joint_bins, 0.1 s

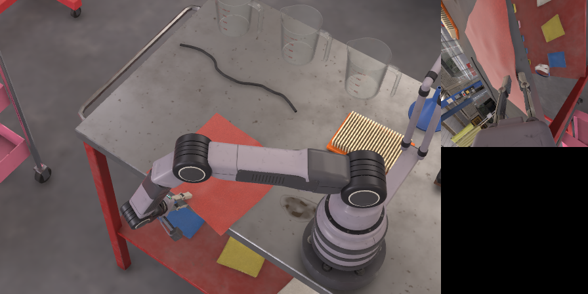R joints -33 77 78 -40 67 70, 402 119 18, -9 -76 -65, 8 64 -76, 14. Camera -248 838 1656, 34 -46 -82, -81 -59 -1

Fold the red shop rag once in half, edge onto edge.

130 124 134 129 121 127 0
